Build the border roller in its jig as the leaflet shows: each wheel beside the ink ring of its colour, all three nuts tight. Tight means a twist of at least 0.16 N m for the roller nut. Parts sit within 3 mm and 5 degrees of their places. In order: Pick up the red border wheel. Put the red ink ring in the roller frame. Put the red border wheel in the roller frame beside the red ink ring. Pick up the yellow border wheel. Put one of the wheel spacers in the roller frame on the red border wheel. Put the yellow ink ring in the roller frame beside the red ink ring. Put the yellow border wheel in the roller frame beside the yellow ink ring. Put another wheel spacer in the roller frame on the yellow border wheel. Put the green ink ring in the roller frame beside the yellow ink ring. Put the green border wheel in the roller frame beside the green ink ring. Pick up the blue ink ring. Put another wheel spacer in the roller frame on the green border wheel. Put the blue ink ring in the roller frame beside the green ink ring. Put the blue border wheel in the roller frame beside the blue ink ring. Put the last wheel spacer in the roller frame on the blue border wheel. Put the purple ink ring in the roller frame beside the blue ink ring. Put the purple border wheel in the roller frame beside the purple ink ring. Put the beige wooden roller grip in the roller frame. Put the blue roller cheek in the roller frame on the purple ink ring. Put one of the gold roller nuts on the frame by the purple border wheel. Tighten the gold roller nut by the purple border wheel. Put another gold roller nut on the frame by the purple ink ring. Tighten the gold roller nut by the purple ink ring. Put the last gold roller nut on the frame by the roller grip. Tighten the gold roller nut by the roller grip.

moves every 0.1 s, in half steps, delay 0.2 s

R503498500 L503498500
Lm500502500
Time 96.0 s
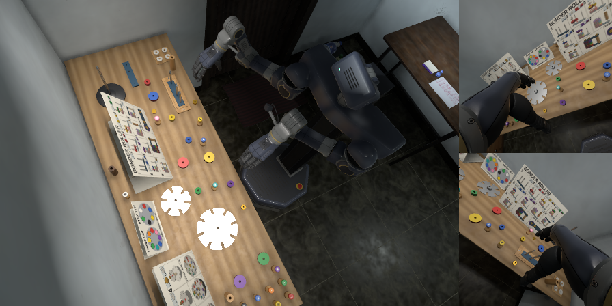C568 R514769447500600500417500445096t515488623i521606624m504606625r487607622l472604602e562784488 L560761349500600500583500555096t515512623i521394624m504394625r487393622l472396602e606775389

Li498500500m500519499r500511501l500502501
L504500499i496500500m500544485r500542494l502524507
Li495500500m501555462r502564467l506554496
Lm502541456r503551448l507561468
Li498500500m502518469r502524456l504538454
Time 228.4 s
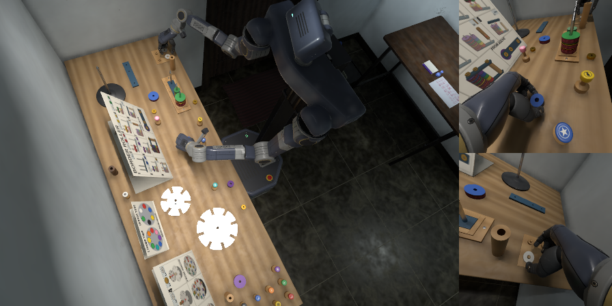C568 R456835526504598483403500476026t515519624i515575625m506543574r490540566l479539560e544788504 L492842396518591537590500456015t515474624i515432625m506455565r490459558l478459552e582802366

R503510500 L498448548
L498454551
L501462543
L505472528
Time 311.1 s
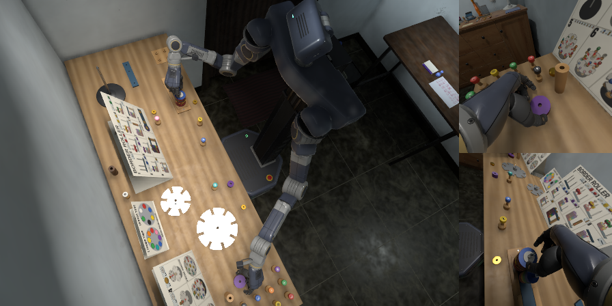C568 R480814450517599497479500402025t515520625i515575626m506543574r490541566l479539560e540798484 L560837225461591483460500591042t515493624i516414625m506457574r490460566l479461559e614794324

R546488420499530496500
R549492414497530494500
R549496411496530496500
R550498410496532496500
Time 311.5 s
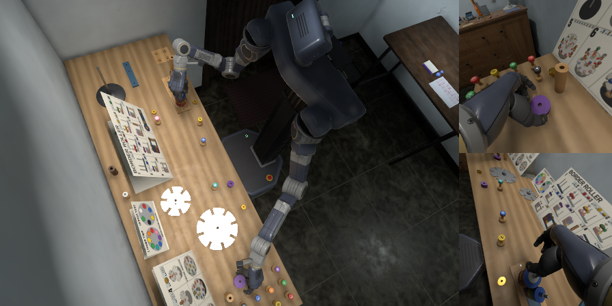C568 R487809437519598493464501407025t515520625i515575626m506543574r490541566l479539560e545801479 L560837225461591483460500591042t515493624i516414625m506457574r490460566l479461559e614794324

R553500413496532496500
R554502414496530496500
R553502413496530496500
R552500411496532496500
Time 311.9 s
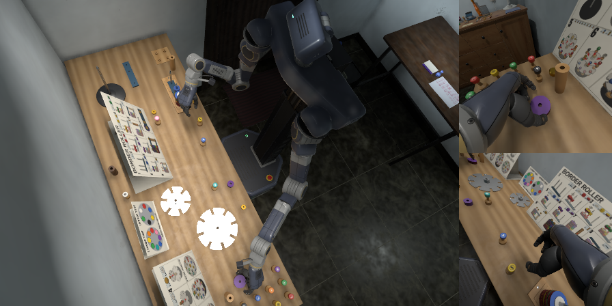C568 R499808414520597485440500420025t515520625i515575626m506543574r490541566l479539560e562806462 L560837225461591483460500591042t515493624i516414625m506457574r490460566l479461559e614794324

R553500413496532496500
R554502414496532498500e560488480
R556504416496534498500e554486485
R559504416494534497500e544488489
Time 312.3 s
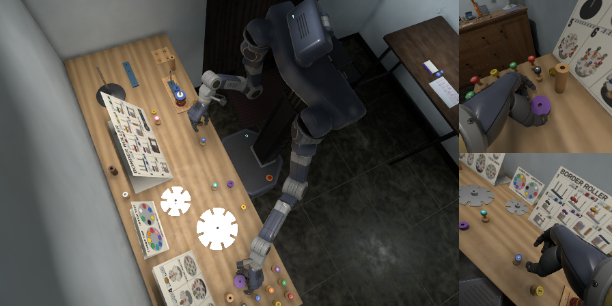C568 R511809394519596478422501437025t515520625i515575626m506543574r490541566l479539560e576804455 L560837225461591483460500591042t515493624i516414625m506457574r490460566l479461559e614794324

R560504417494534497500e542486480
R560504417494534497500e554478464
R559502416493534498500e551476458
R561502416494534500500e531482463
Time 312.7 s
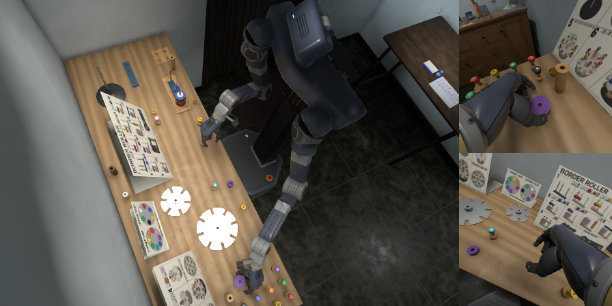C568 R524810374515594470409501459025t515520625i515575626m506543574r490541566l479539560e587800450 L560837225461591483460500591042t515493624i516414625m506457574r490460566l479461559e614794324

R560510417494536500500e511488465
R558520422493536501500e503490465
R555534427493534501500e503490465
R549550433492530500500e507488463
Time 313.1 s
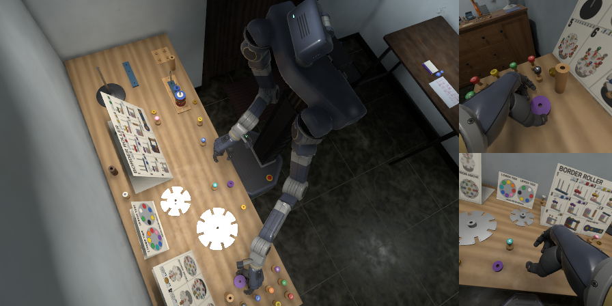C568 R536811357508593464402501481025t515520625i515575626m506543574r490541566l479539560e591797444 L560837225461591483460500591042t515493624i516414625m506457574r490460566l479461559e614794324

R538568446494526500500e507488469
R527580464494520500500
R516578482494512500500
R507564496497506500500
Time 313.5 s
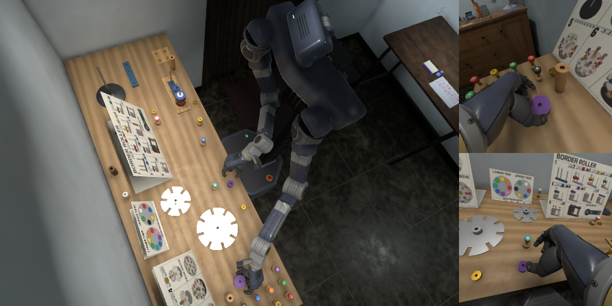C568 R547824340497591459400500506025t515520625i515575626m506543574r490541566l479539560e592794435 L560837225461591483460500591042t515493624i516414625m506457574r490460566l479461559e614794324

R503540503
hold
hold
hold
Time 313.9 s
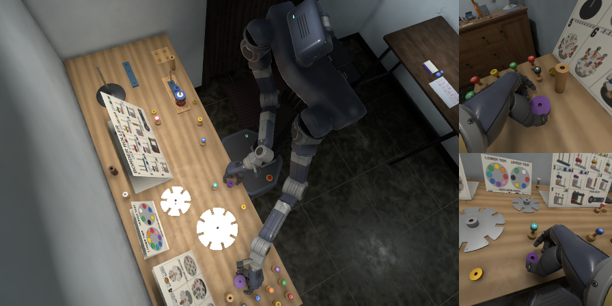C568 R548836338495591458401500511025t515520625i515575626m506543574r490541566l479539560e592795435 L560837225461591483460500591042t515493624i516414625m506457574r490460566l479461559e614794324

hold
R500500503
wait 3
R503514503500502500500t500496500i500504500
R503530506
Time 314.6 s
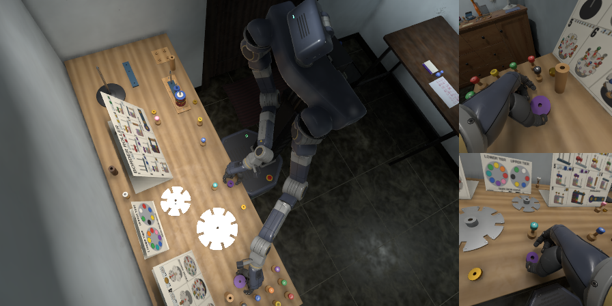C568 R548836338495591458401500511025t515520625i515575626m506543574r490541566l479539560e592795435 L560837225461591483460500591042t515493624i516414625m506457574r490460566l479461559e614794324

R503534506t500496500
R503530506
R501518504
hold
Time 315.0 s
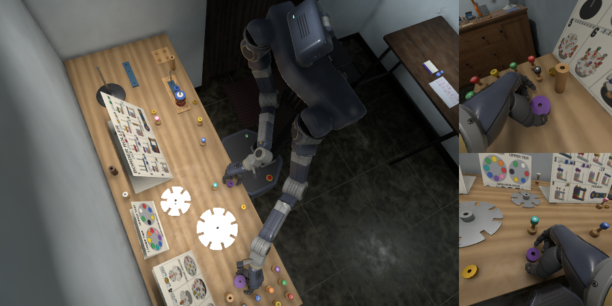C568 R548843339495591458401500511031t515516625i515578626m506543574r490541566l479539560e591796436 L560837225461591483460500591042t515493624i516414625m506457574r490460566l479461559e614794324

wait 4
Rt500506500i500495500
Rt500513500i500487500
R500496503t500513500i500487500
Rt500504499i500496499r500500499
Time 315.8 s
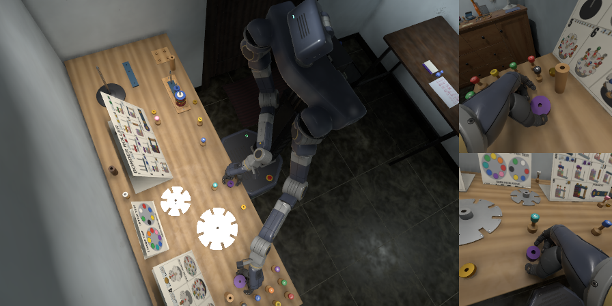C568 R548844339495591458401500512030t515516625i515578626m506543574r490541566l479539560e591796436 L560837225461591483460500591042t515493624i516414625m506457574r490460566l479461559e614794324

Rt501507498i501493498m500500498r500500497l500500498
Rm500500497l501500497
Rm500500497r500500497
Rm500500497r500500497l501501497
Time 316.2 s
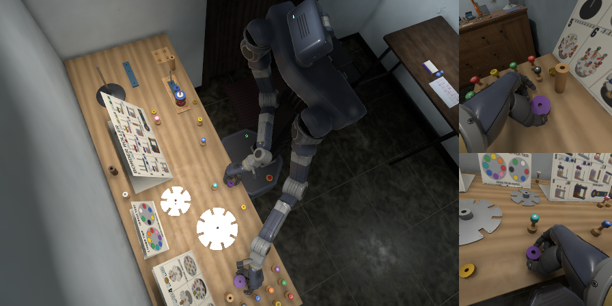C568 R548844339495591458401500511017t515525624i515569625m506543574r490541565l479539559e591796436 L560837225461591483460500591042t515493624i516414625m506457574r490460566l479461559e614794324

Rt500506499m500500497
Rm500500497r500500497l500500498
Rm500500497r499500497l500500498
hold
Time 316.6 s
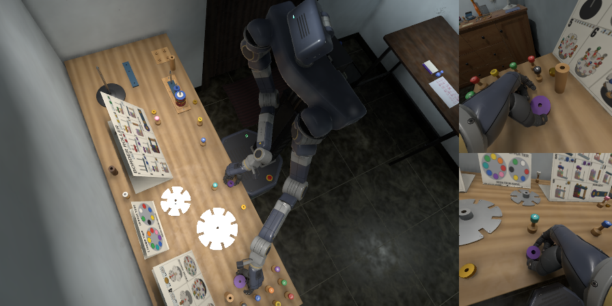C568 R548844339495591458401500512016t515526624i515569625m507544569r491540561l479540555e591796436 L560837225461591483460500591042t515493624i516414625m506457574r490460566l479461559e614794324

Rm500500497r500501498l500501498
hold
hold
Rm500501499r499501499
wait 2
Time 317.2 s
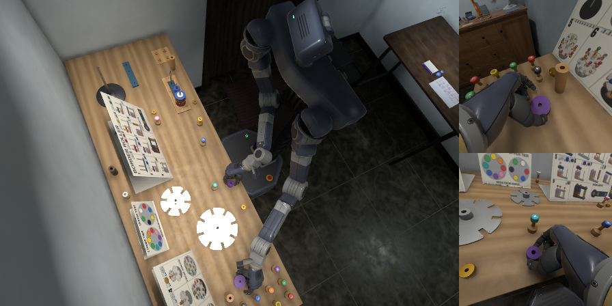C568 R548844339495591458401500512016t515525624i515568625m507544564r490542558l479541552e591796436 L560837225461591483460500591042t515493624i516414625m506457574r490460566l479461559e614794324

R500486508 L501488501
R495474515e495506510 L503482503
R486470529e488512522 L501492504
R476470544e483516535 L500508503
R464470555e477520543 L500510503
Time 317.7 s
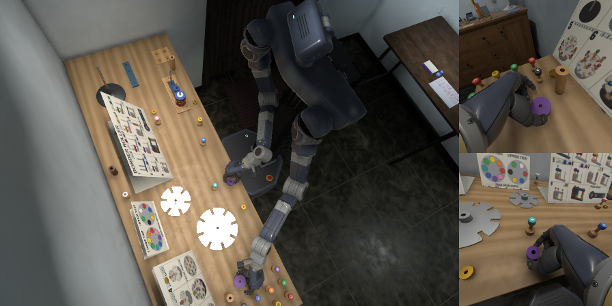C568 R547840341495591458401500512016t515525624i515568625m507545564r490542557l478541552e590796437 L560835225461591483460500591042t515493624i516414625m506457574r490460566l479461559e614794324

R458470558e471520543
R464480547e472516534
R473490533e476510522
R487496518e487504509
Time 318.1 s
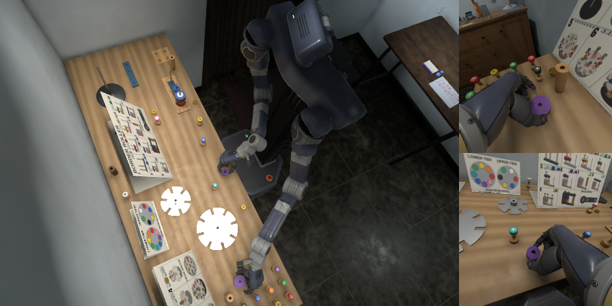C568 R538834353495590458401500511016t515525624i515568625m507545564r490542557l478541552e583802449 L560837225461591483460500591042t515493624i516414625m506457574r490460566l479461559e614794324

hold
hold
hold
hold
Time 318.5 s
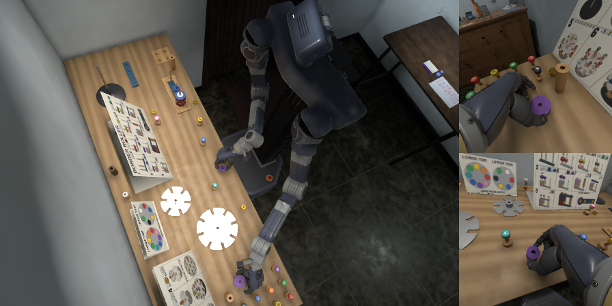C568 R537833355495591458401500511016t515525624i515568625m507545564r490542557l478541552e581802450 L560837225461591483460500591042t515493624i516414625m506457574r490460566l479461559e614794324

R498500504 L500496503
R500500506 L501496504
hold
Rt502506499
hold
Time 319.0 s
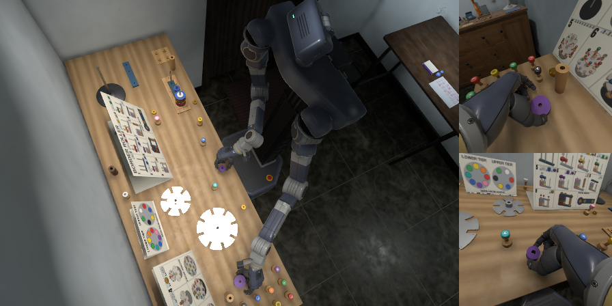C568 R536833356495591458401500512016t515525624i515568625m507545564r490542557l478541552e581802451 L560837225461591483460500591042t515493624i516414625m506457574r490460566l479461559e614794324

hold
L498514504t500503500i500497500
L495528507500502497500
L497534506
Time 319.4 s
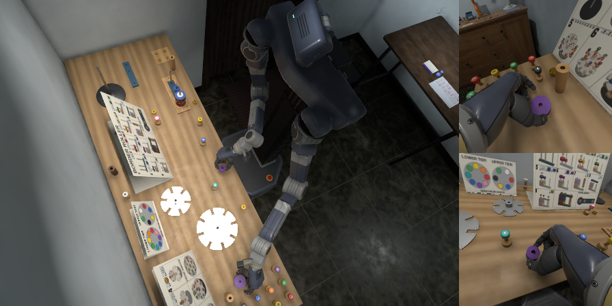C568 R537833356495591458401500512016t516525624i515568625m507545564r490542557l478541552e581802451 L560837225461591483460500591042t515493624i516414625m506457574r490460566l479461559e614794325

L500530503
L501516504
hold
hold
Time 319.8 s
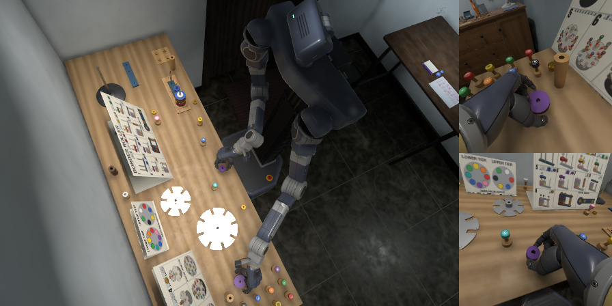C568 R536833356495591458401500512016t516525624i515568625m507545564r490542557l478541552e581802451 L559844226462591484460500592046t515495624i515411625m506457574r490460566l479461559e613794325

L501498501
Rt500507499
hold
hold
Lt500491500i500509500
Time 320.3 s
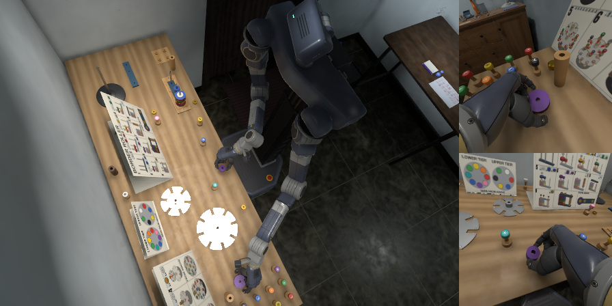C568 R537833356495591458401500512016t516526624i515568625m507545564r490542557l478541552e581802451 L559844226462591484460500592046t515495624i515411625m506457574r490460566l479461559e613794325

Lt500487500i500512500
Lt500488500i500512500
Lt500498500i500502500
Lt500496500i500505500m500500498r500499498l500500499
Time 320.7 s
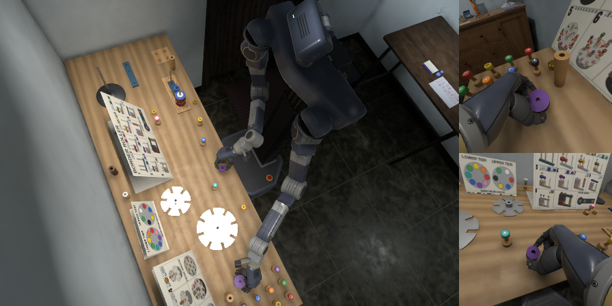C568 R537833356495591458401500512016t516526624i515569625m507545564r490542557l478541552e581802451 L559844226462591484460500592034t515487624i515420625m506457574r490460566l479461559e613794325

Lt500493499i500508499m500500497r500500497l501500497
Lm500500497
Lt501491499i501509499m500500497r500500497l501499497
Lt501490499i501509499m500500497r500500497l501500497
Lm500500497
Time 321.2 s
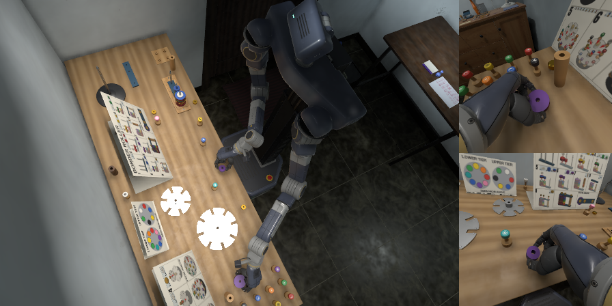C568 R537833356495591458401500512016t516526624i515569625m507545564r490542557l478541552e581802451 L559844226462591484460500592033t515487624i515421625m506457571r490460563l479461556e613794325

Lm500500497r500500497l500500498
hold
Lm500500497r500499497l500500498
hold
Lm500500497r499499498l500499498
hold
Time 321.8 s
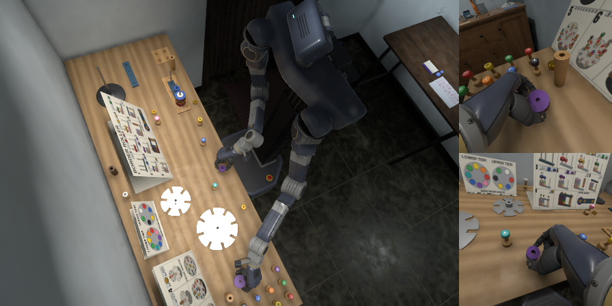C568 R537833356495591458401500512016t516526624i515569625m507545564r490542557l478541552e581802451 L559844226462591484460500592032t515486624i515421625m506456565r491459557l479461552e613794325

hold
Lm500499499r500498499l500499499
Re526492493
Re541486489
Rt499506499e540484490 L501496501
R500498503e539482489
